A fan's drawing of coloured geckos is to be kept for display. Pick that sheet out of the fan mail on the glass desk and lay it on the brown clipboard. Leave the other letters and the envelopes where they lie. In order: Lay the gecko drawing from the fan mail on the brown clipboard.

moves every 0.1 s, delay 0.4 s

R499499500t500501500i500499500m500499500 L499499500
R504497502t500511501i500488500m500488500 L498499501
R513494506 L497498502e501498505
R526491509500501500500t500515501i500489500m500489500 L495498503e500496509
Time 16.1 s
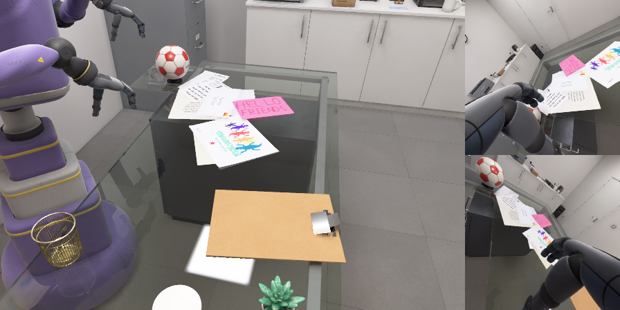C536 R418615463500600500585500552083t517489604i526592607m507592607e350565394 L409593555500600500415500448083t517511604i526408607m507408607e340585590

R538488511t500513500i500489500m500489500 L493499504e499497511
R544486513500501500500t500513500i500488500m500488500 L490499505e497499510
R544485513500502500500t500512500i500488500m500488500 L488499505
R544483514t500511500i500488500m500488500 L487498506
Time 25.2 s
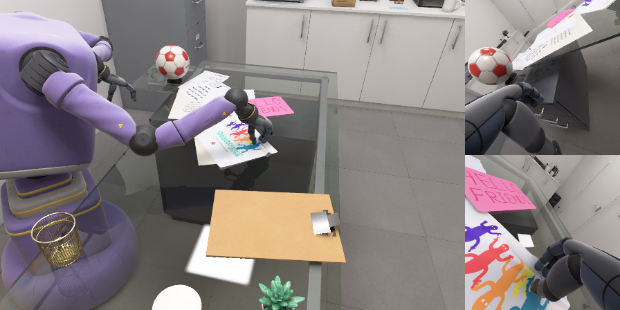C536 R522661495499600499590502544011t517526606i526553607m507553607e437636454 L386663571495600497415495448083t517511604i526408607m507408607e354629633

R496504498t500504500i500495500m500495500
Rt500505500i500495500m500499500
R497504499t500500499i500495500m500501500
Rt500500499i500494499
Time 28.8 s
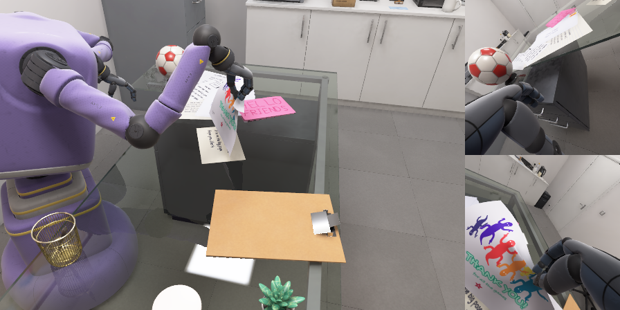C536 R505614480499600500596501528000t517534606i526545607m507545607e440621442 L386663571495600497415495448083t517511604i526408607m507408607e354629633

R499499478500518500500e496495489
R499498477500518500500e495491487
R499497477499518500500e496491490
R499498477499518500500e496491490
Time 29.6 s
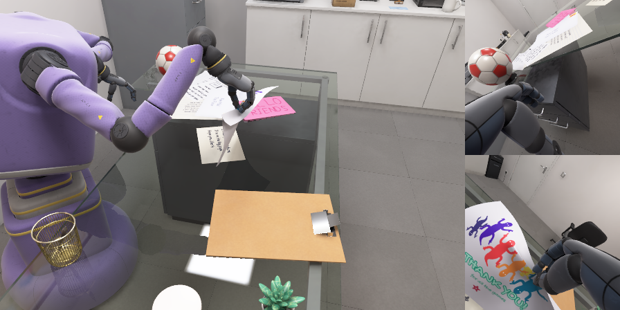C536 R506613460499600499597501474000t517534606i526545607m507545607e435615430 L386663571495600497415495448083t517511604i526408607m507408607e354629633

R500498477500518500500
R500497478500518500500
R499497477499518500500
R499498477499518500500e501494500
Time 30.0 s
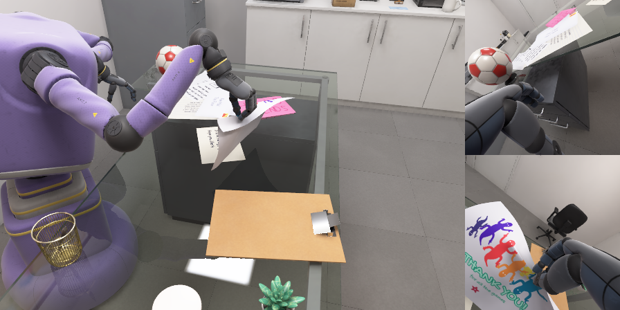C536 R506613450499600500586501448000t517534606i526545607m507545607e434612427 L386663571495600497415495448083t517511604i526408607m507408607e354630633

R499498477500518499500e499488495
R499497477500518499500e498484493
R500498477500518500500e500481495
R500498477500518500500e501482497
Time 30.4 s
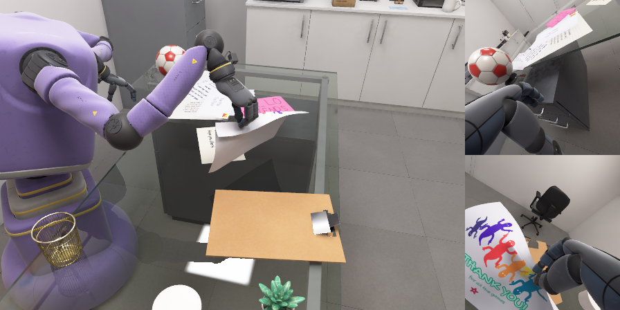C536 R506613439499600500568500427000t517534606i526545607m507545607e434610426 L386663571495600497415495448083t517511604i526408607m507408607e354629633

R500498477500518500500e501484499
R500499477500518500500e502485501
R499499478500518499500e501486501
R498500480499518499500e503486503
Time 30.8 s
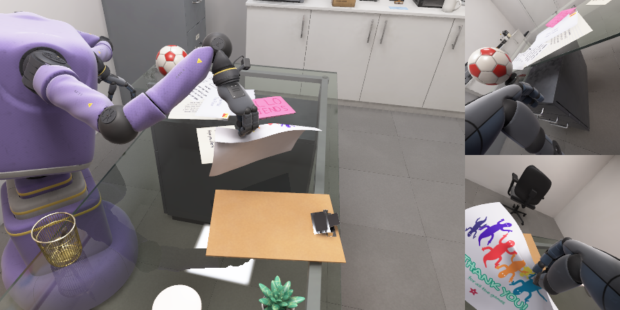C536 R507613429499600500546500411000t517534606i526545607m507545607e433602423 L386663571495600497415495448083t517511604i526408607m507408607e354630633

R498502483499518500500e505487506
R499503485500517500500e507488508
R499507483500516500500e506494508
R499513479499513499500
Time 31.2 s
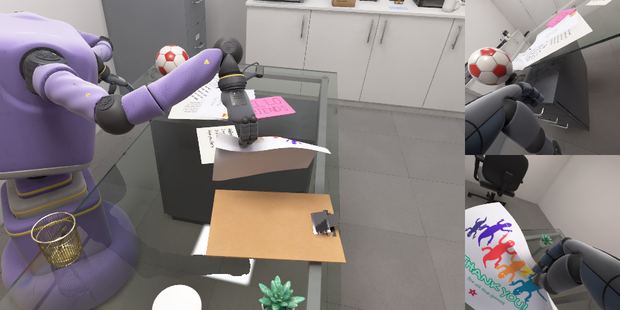C536 R507613419500600500520500402000t517534606i526545607m507545607e433596423 L386663571495600497415495448083t517511604i526408607m507408607e354629633

R498525475499508499500
R497536472
R496544474500500500500
R495549478
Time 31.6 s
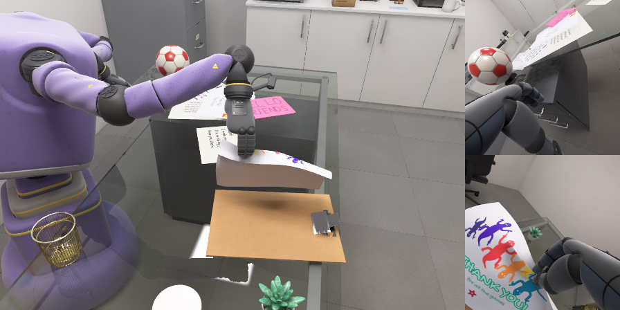C536 R507617411500600500496500400000t517534606i526545607m507545607e434593425 L386663571495600497415495448083t517511604i526408607m507408607e354629633

R495549481
R496546482
R498539485
R498533487
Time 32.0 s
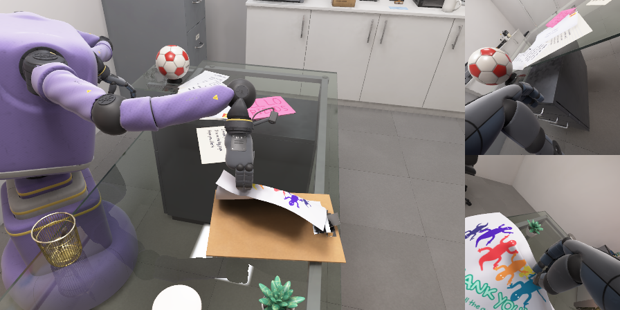C536 R506637400500600500494500400000t517534606i526545607m507545607e431598420 L386663571495600497415495448083t517511604i526408607m507408607e354629633

R499524491
R499516494
R499509499
R499505501
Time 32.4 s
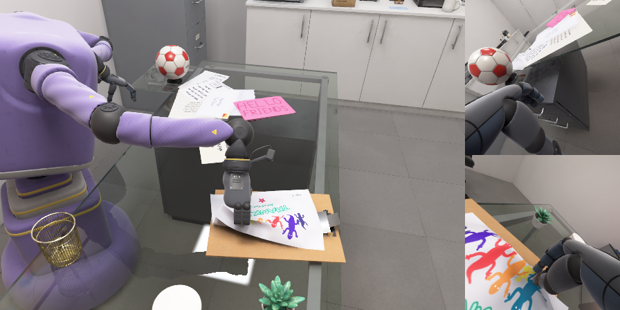C536 R506655393500600500494500400000t517534606i526545607m507545607e430602420 L386663571495600497415495448083t517511604i526408607m507408607e354629633

hold
hold
hold
hold
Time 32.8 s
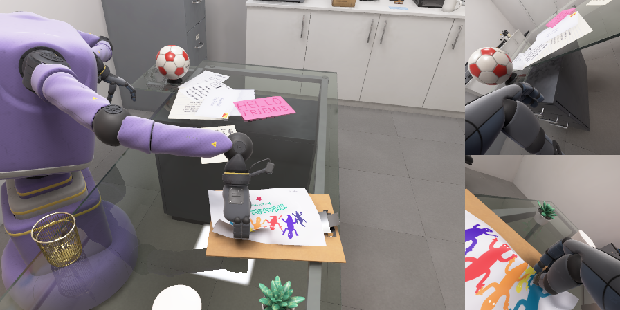C536 R506660391500600500494500400000t517535605i526546607m507546607e431604421 L386663571495600497415495448083t517511604i526408607m507408607e354629633

hold
R499498500
hold
hold
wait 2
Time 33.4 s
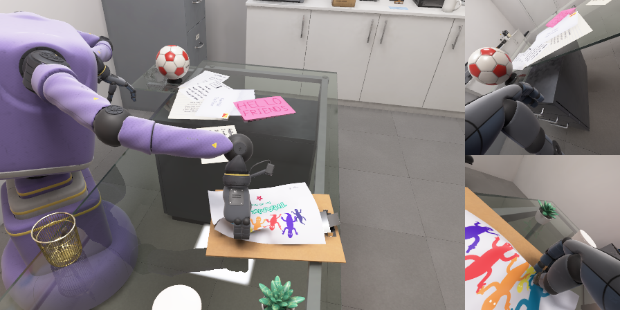C536 R506660391500600500494500400000t517535605i526546607m507546607e431604421 L386663571495600497415495448083t517511604i526408607m507408607e354629633

Rt501510496i500493496m500497498
Rt500499499i500504499m500506500
Rt499484501i500515500m500515500
R498498501t499478501i500520500m500519500
Rt500480501i500517500
Rm500509499
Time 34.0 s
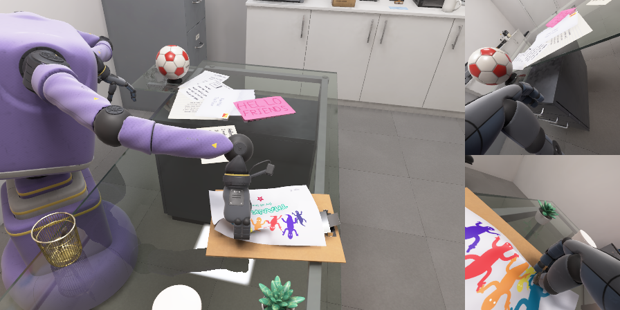C536 R506660391500600500494500400000t517535605i526546607m507546607e431604422 L386663571495600497415495448083t517511604i526408607m507408607e354629633

hold
hold
hold
hold
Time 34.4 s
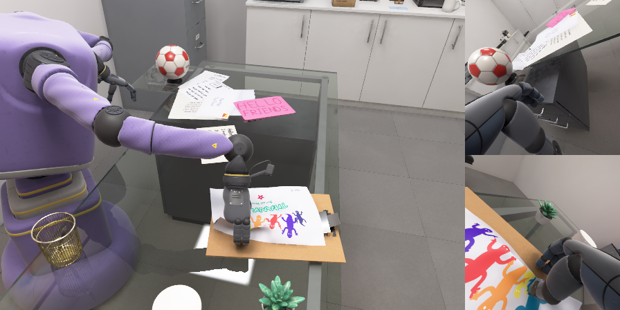C536 R506660391500600500494500400035t517515606i526565607m507565607e431604421 L386663571495600497415495448083t517511604i526408607m507408607e354629633

R499497501
R500496501
R500494501
R499491501
R498484500
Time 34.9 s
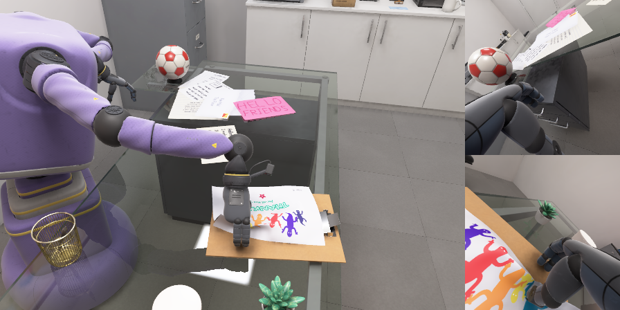C536 R506660391500600500494500400040t517512606i526568606m507568606e431604421 L386663571495600497415495448083t517511604i526408607m507408607e354629633

R498476499
R499467499
R499459500
R498454501
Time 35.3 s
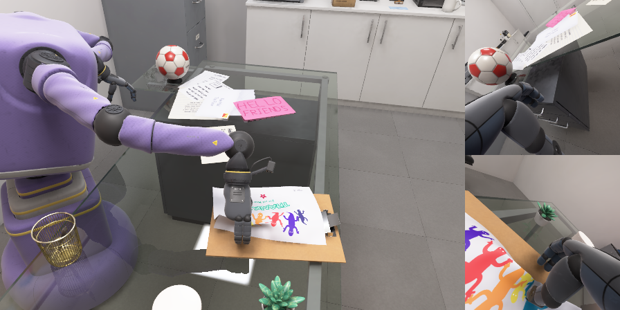C536 R506656391500600500494500400040t517512606i526568606m507568606e431603421 L386663571495600497415495448083t517511604i526408607m507408607e354629633

R497454502
R498458504
R499464506
R499473506
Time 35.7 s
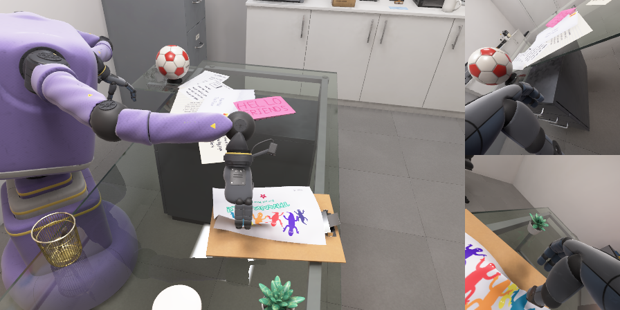C536 R506640391500600500494500400040t517512606i526568606m507568606e430599420 L386663571495600497415495448083t517511604i526408607m507408607e354629633

R499482505
R499489504
R499494502500500500500
hold
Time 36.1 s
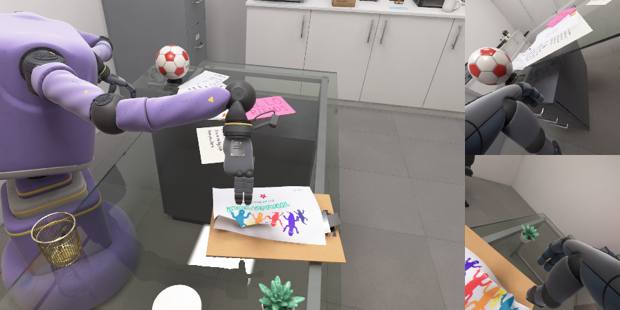C536 R506625393500600500494500400040t517512606i526568606m507568606e432595421 L386663571495600497415495448083t517511604i526408607m507408607e354629633

hold
hold
hold
R502507506500496500500t500491499i500510500m500510500
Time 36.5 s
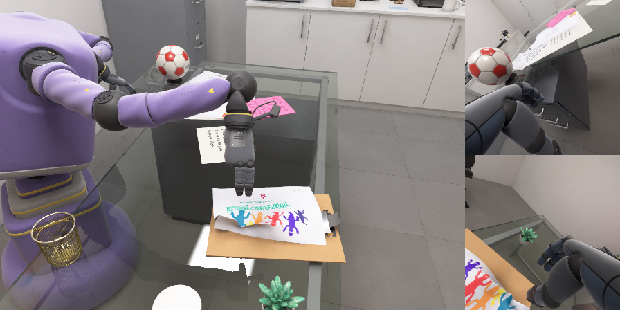C536 R507622393500600500494500400040t517512606i526568606m507568606e433595422 L386663571495600497415495448083t517511604i526408607m507408607e354629633

R506516513500492500500t500489499i500511500m500511500
R512526520500488500500
R516533524500484500500
R518538528500482500500
R517538529501482499500e505508506
R515537525501484499500e506510508
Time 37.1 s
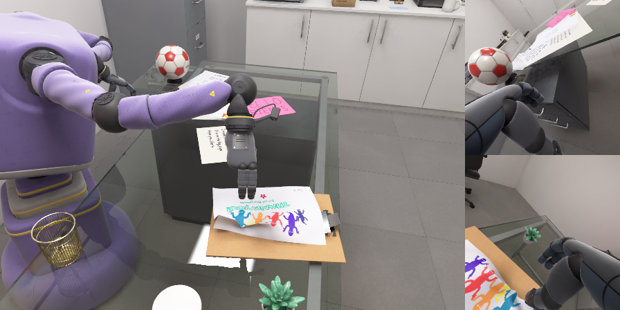C536 R509628397500600500502500400057t517504605i526577607m507577607e432597422 L386663571495600497415495448083t517511604i526408607m507408607e354629633

R511534519501487499500e506511508
R506532511500493500500
R502525504
R500519502
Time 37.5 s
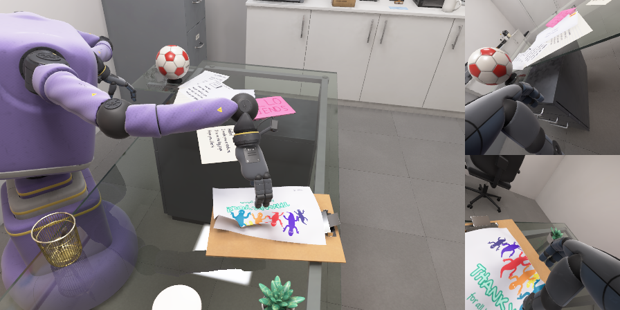C536 R517645409500600500528500404061t517502605i526579606m507579606e434601424 L386663571495600497415494448083t517511604i526408607m507408607e354629633

R499513501
hold
R498500500
R499500495500502500500
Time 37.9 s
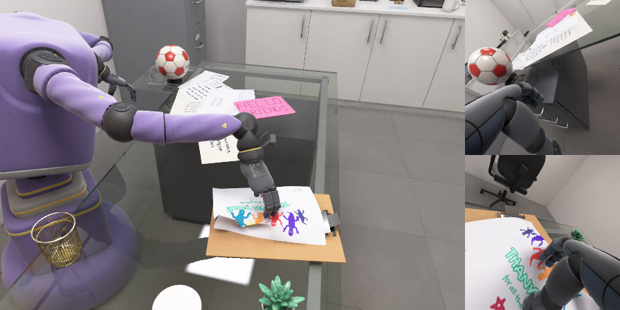C536 R520658413499600500536500407062t517502605i526579606m507579606e435605427 L386663571495600497415494448083t517511604i526408607m507408607e354629633

R499500489500504500500
R499499487501505500500
R498499488501505500500
R498499493
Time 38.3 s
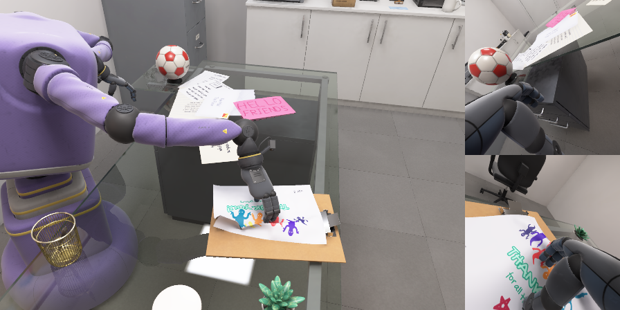C536 R520661413500600500536500407062t517502605i526579606m507579606e436606427 L386663571495600497415495448083t517511604i526408607m507408607e354629633

R498498497
R498490498500501500500
R498479499
R498464500
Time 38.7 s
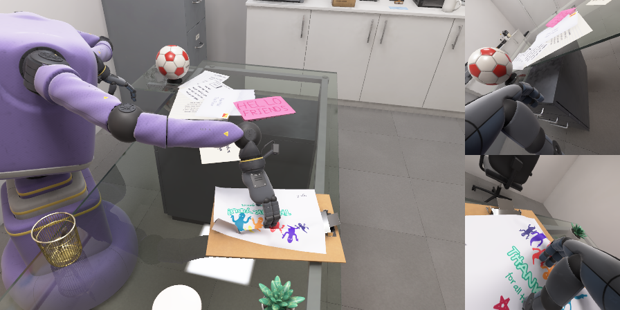C536 R520661408500600500529500404061t517501605i526578606m507578606e437606429 L386663571495600497415495448083t517511604i526408607m507408607e354629633

R497453500
R498449500
R498453500
R498464500
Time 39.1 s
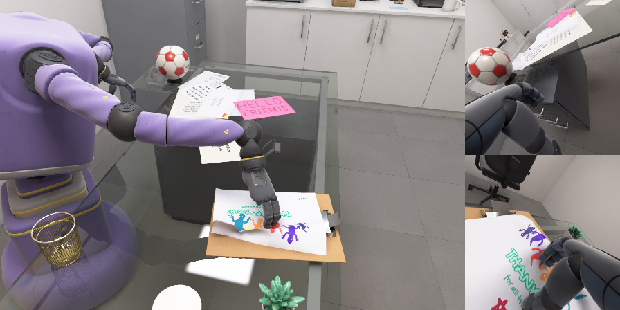C536 R520655407500600500529500404062t517501605i526579606m507579606e436604428 L386663571495600497415494448083t517511604i526408607m507408607e354629633

R498475501
R499486501
hold
hold
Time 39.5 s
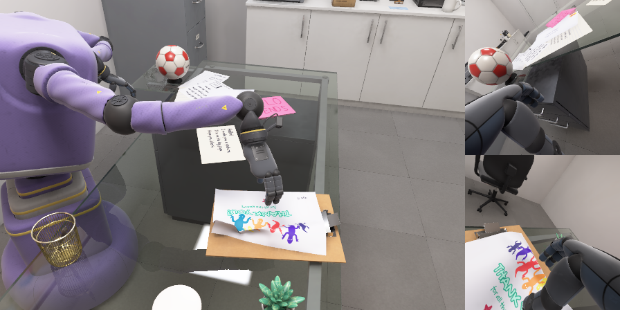C536 R520635407500600500529500404062t517501605i526579606m507579606e436598427 L386663571495600497415495448083t517511604i526408607m507408607e354629633

hold
hold
R489502496t500508500i500494500m500494500
R479506491t500514500i500488500m500488500
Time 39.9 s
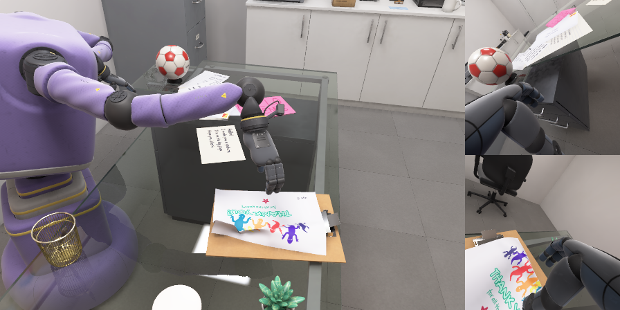C536 R520631407500600500529500404062t517501605i526579606m507579606e437597428 L386663571495600497415495448083t517511604i526408607m507408607e354629633

R467512484t500514500i500488500m500488500
R459516481t500512500i500488500m500488500
R456520479t500510500i500488500m500488500
R459523481t500509500i500488500m500488500
R469527486t500508500i500495500m500495500
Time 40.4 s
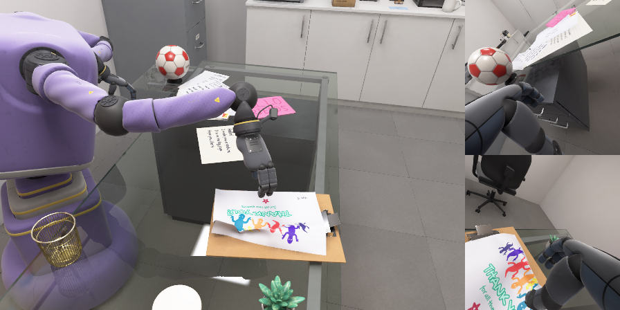C536 R513634403500600500529500404041t517513605i526569607m507569607e429598418 L386663571495600497415494448083t517511604i526408607m507408607e354629633

R482528491t500507500i500495500m500495500
R492524495t500502500i500496500m500496500
R497518498t500503500
R499516499t500502499i500497499m500498499
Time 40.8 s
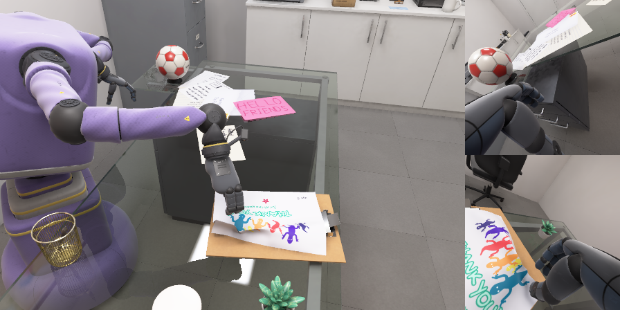C536 R496645395500600500529500404017t517523605i526556607m507556607e413592406 L386663571495600497415495448083t517511604i526408607m507408607e354629633

R499516499t500502500i500499500
R499515500t500503499i500497499m500498499
R499512500t500507498i500494498m500497499
R499506500t501510497i500492497m500496499
